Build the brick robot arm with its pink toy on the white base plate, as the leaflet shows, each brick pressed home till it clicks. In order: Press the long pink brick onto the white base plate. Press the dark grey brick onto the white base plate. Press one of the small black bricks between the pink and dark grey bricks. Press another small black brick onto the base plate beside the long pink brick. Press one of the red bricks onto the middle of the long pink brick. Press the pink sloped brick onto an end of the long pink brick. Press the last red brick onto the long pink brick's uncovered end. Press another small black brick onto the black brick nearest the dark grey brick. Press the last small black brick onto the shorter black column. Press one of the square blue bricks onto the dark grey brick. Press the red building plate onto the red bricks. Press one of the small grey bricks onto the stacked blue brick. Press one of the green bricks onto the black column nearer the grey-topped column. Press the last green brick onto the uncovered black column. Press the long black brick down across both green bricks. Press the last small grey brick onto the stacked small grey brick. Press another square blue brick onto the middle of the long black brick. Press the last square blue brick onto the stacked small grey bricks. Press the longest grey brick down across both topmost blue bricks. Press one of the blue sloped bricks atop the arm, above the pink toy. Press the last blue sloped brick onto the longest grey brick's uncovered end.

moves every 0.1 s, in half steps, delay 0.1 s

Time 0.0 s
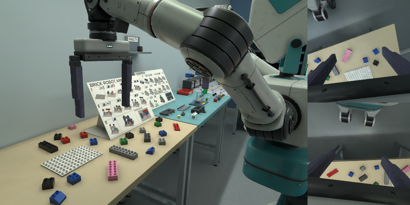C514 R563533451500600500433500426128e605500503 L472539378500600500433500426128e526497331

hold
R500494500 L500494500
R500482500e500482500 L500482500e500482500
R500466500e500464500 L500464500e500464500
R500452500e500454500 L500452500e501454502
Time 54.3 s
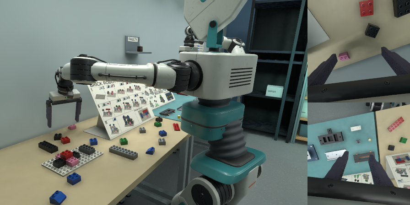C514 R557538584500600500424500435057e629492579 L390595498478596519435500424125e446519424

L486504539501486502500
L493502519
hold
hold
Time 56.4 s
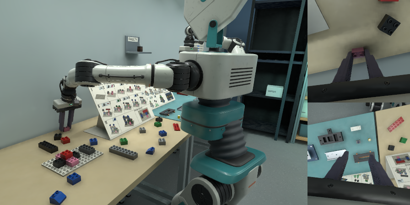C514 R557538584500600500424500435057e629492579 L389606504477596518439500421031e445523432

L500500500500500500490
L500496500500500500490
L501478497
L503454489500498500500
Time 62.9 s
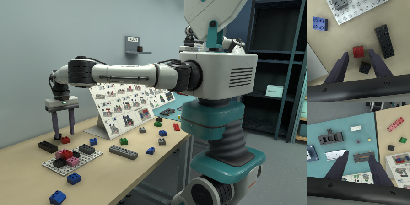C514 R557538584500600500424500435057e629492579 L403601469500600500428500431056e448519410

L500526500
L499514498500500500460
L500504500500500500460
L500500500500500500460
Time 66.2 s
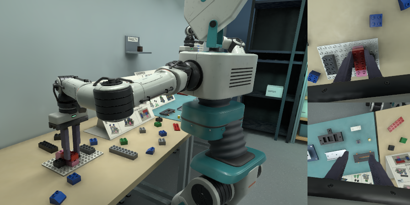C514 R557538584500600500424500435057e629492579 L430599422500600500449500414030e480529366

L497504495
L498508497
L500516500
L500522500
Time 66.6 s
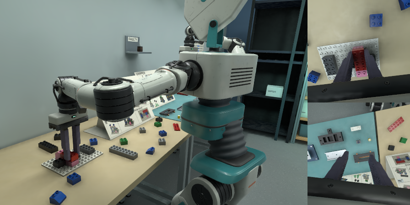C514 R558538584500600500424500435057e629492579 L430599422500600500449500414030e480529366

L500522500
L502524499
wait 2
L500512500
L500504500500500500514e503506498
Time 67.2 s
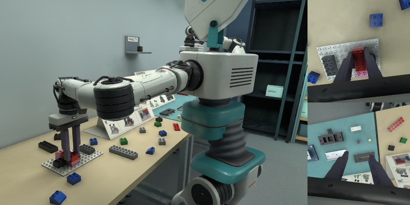C514 R558538584500600500424500435057e629492579 L430600422500600500449500414030e480529366

L500502500500500500513e503506498
Le502504499
hold
hold
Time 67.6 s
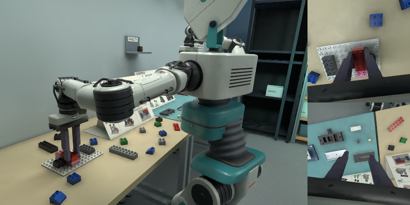C514 R557538584500600500424500435057e629493579 L430600422500600500449500414043e480530366

hold
L500496500
L501478502
L506458510500500500513
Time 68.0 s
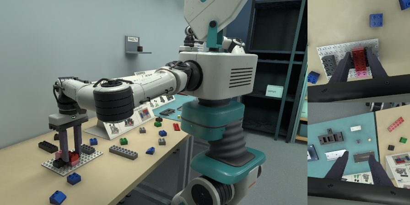C514 R557538584500600500424500435057e629492579 L430598422500600500449500414043e480530366

L524454539
L543460570500502500500
L559472593500506500500
L568486606502508499500
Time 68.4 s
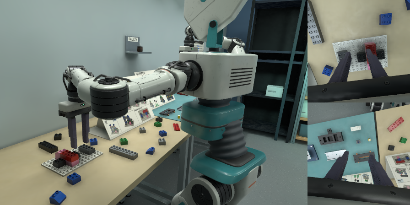C514 R557538584500600500424500435057e629492579 L438589435499600500448499415056e475527370

L571494611501508497500
L572498613501508497500
L572500613502510499500
L574502612502510499500e433468600
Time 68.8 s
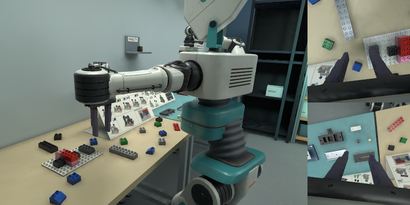C514 R557538584500600500424500435057e629492579 L452588456500600499443499418056e464523380

L574500612502508499500e436462614
L572500613502508499500
L570500614502510499500
L573500615502510499500
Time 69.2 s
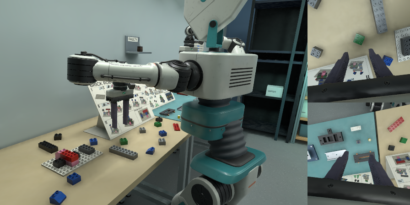C514 R557538584500600500424500435057e629492579 L470588483499600499437499423056e448514413

L573500615502508499500e486474645
L571500616502508499500e501476643
L570500614502510499500
L573502615503510498500
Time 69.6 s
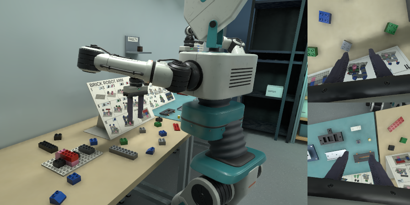C514 R557538584500600500424500435057e629492579 L483588505499600499432499426056e446510437

L571502616503508498500
L570500617502508499500e553496625
L571502616503508501500
L570506614503508501500
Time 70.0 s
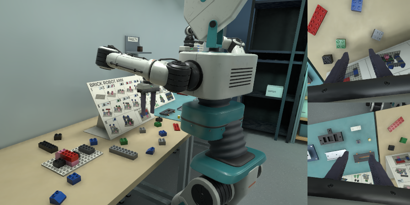C514 R557538584500600500424500435057e629492579 L499589529500600498428499431056e455510466

L565514606
L555524593503504498500
L538528566504504500500
L520530540
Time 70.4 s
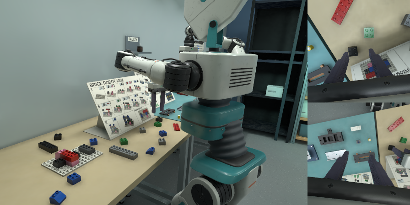C514 R557538584500600500424500435057e629492579 L513592550500600499425499434056e470514487

L507520519
hold
hold
hold
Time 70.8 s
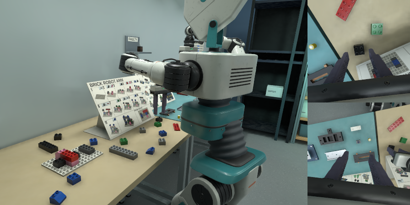C514 R557538584500600500424500435057e629492579 L515596553500600500425500434056e474517491

L498500501
hold
L498500501
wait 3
L499520498e500502500
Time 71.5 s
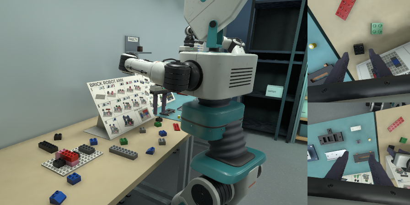C514 R557538584500600500424500435057e629492579 L514596553500600500425500434056e474517491

L500540496
L500546496
L502540499
L501526502
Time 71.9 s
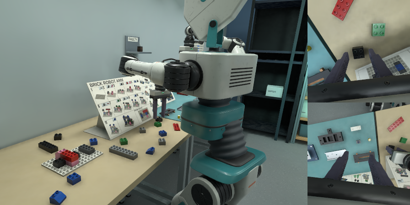C514 R557538584500600500424500435057e629492579 L514604553500600500425500434056e474521491

L500514500500500500460
L500504500500500500460
L500500500500500500460
hold
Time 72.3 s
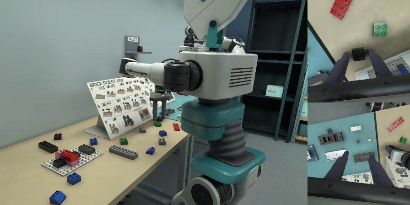C514 R557538584500600500424500435057e629492579 L514606553500600500425500434046e475522491

L500500500500500500465
hold
L500496500
L499478498
L494456490500502500500
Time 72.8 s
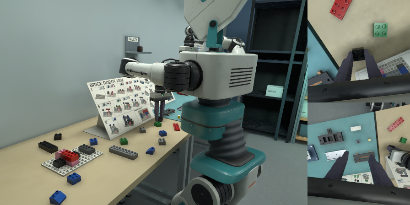C514 R557538584500600500424500435057e629492579 L514606553500600500425500434030e475522491

L475440466500508500500
L452438438500514500500e443456441
L438452414499524498500e428464417
L428472399497530499500e426480402
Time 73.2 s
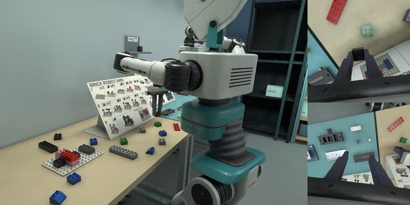C514 R557538584500600500424500435057e629492579 L507593543500600501420501440030e463513479

L423486395497534499500e433490395
L422496393496536500500e442492387
L422500393497536502500
L422500393498536501500
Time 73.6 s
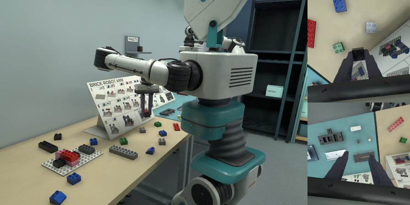C514 R557538584500600500424500435057e629493579 L493590524500600501408501460030e452511461

L421500391497538499500
L421502391497538499500
L421502394498536501500e498510367
L422502393498536501500e512510371
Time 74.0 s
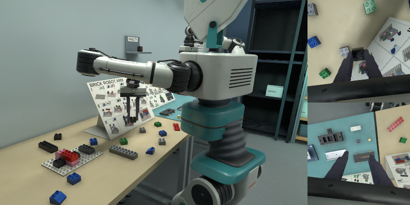C514 R557538584500600500424500435057e629493578 L476590501501600501401501487030e446514432

L422502393498536501500e524518370
L421502394498536501500e535524373
L422502393498536501500
L422502393497536502500
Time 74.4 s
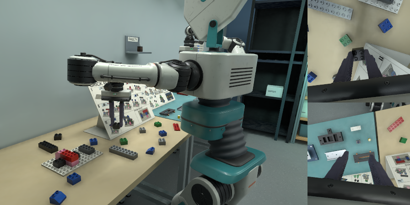C514 R557538584500600500424500435057e629492579 L459590478501600501401500514030e451517402

L421502394497536502500
L421502394498536501500
L422502393498532501500
L425504398498524501500e548520449
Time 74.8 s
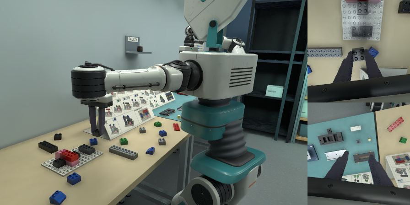C514 R557538584500600500424500435057e629492579 L443590455500600501408500540030e462523382

L436510415498514501500e535518465
L450516434498508501500
L471526461
L488532484
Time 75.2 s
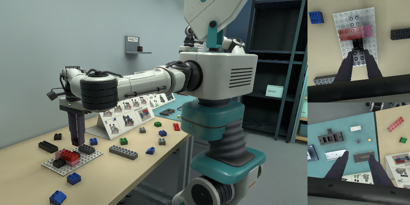C514 R557538584500600500424500435057e629493579 L429592436501600501414500551030e470526373

L497522495
L500508500
hold
hold
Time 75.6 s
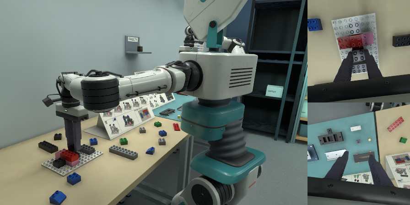C514 R557538584500600500424500435057e629492578 L428597434500600500414500552030e471526373

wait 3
L502498499
hold
L500500500
hold
hold
L498506497500498500500
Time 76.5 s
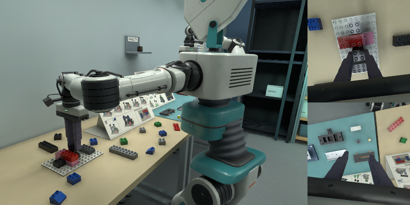C514 R557538584500600500424500435057e629492579 L428597434500600500414500551030e471526373

L499510494
L499510494
L497508495
L494506499
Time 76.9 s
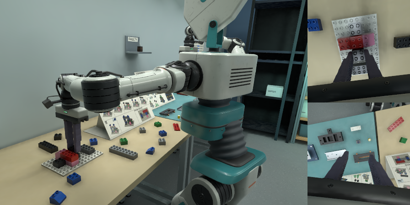C514 R557538584500600500424500435057e629492579 L427598433500600500414500551030e471526372

L494504501
L500502500
L505504497
L505510497
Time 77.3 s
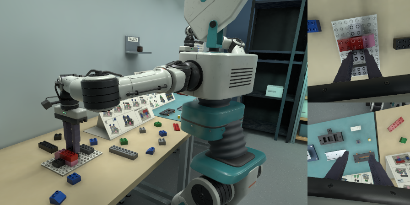C514 R557538584500600500424500435057e629492579 L427599433500600500414500551030e471526373

L502516499
L500522500
L500524500
L502524499
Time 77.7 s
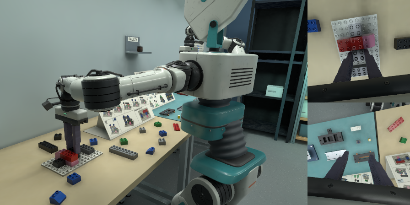C514 R558538584500600500424500435057e629492579 L427600433500600500414500551030e471526373

hold
hold
L500514500500500500500
L501504502500500500515
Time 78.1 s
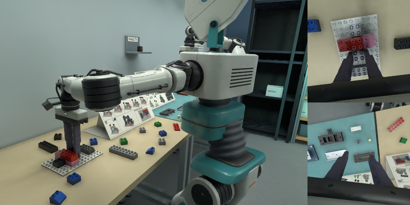C514 R558538584500600500424500435057e629493579 L427600433499600500414499551030e471526373

L499502503500500500513
hold
hold
L500496500
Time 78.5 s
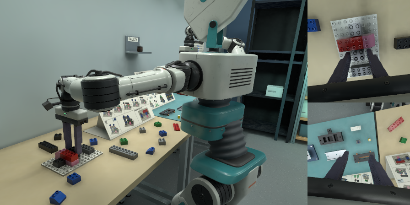C514 R557538584500600500424500435057e629493578 L427600434500600500414500551045e471526373

L500480500
L498464504500498500513
L483456522499490498500
L464460545499482498500
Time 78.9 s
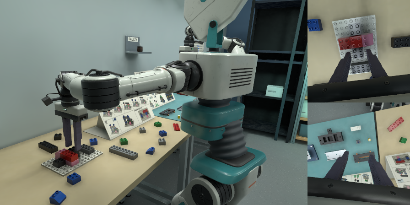C514 R557538584500600500424500435057e629492579 L426595434500600500413500549043e471526373

L446472569500466500500
L432482584500454500500
L426490590500448500500e436472598
L426496593501446502500e444472603
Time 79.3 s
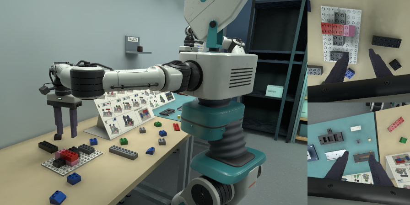C514 R557538584500600500424500435057e629492579 L414589450501600500403501524056e459522386

L424502594499446503500e450476613
L426508593499450503500e461486616
L435518582501456502500e471496609
L445524567501464502500
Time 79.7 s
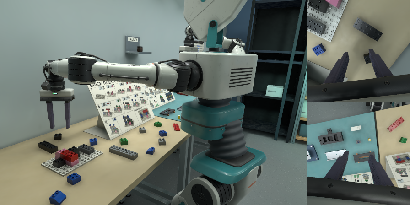C514 R557538584500600500424500435057e629492579 L397590472501600500402501481056e447517417

L462528545499480503500
L477528524499492503500
L489518509
hold
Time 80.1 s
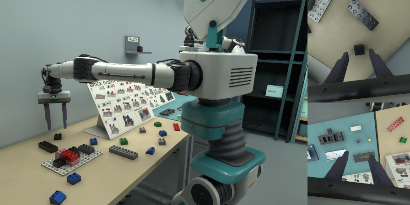C514 R557538584500600500424500435057e629492579 L391596478501600499404501471056e445519428

hold
L499500498501500502500
hold
hold
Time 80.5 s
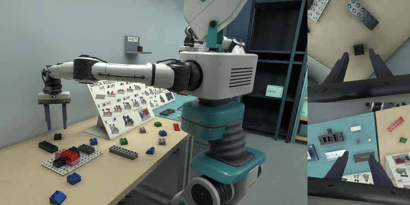C514 R557538584500600500424500435057e629492579 L391596478500600500404500472056e445519428

L500518500
L499538498500502500500
L499546498
L500542500
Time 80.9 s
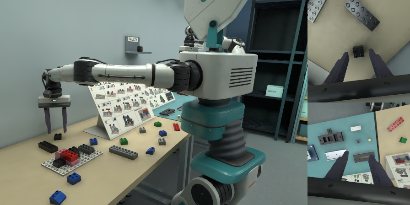C514 R557538584500600500424500435057e629492579 L391601478500600500404500472056e445521428

L501528502
L501514502500500500460
L500504500500500500460
L500500500500500500460
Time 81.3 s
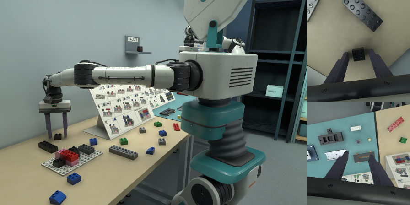C514 R557538584500600500424500435057e629492579 L391606478500600500404500472056e445524429

hold
L500500500500500500460
L500500500500500500490
L500498500500500500490
L501480497500500500490
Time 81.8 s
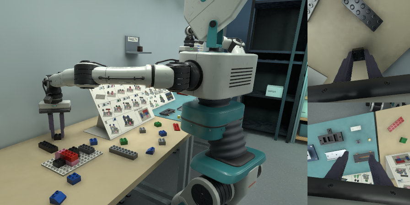C514 R557538584500600500424500435057e629492579 L391606478500600500404500472030e445524429

L502460492500502500500
L513444471500512500500e505468455
L524440448500524500500
L537452419500536500500
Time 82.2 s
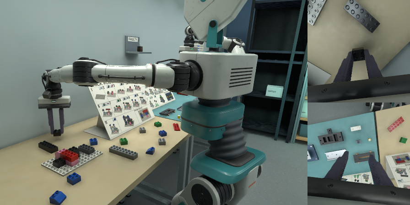C514 R557538584500600500424500435057e629492579 L392599476500600500403500476030e446520424

L546468399499544498500
L551482391501546497500
L551492389501546497500
L551498389499548498500
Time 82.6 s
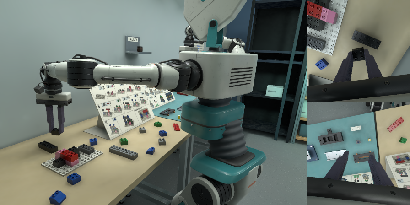C514 R557538584500600500424500435057e629492579 L402590453499600501401499511030e455520393

L551502389498548497500
L549504392498544497500e566526420
L546506399499538498500e568530428
L537510419500526500500e558526445
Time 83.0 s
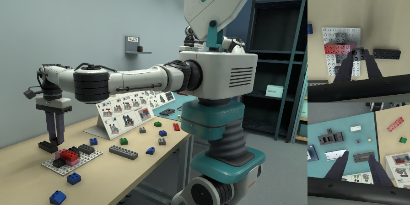C514 R557538584500600500424500435057e629492579 L412591432500600501408500540030e465524378

L527516441499512498500
L513526468497504499500
L504530491
L501520497
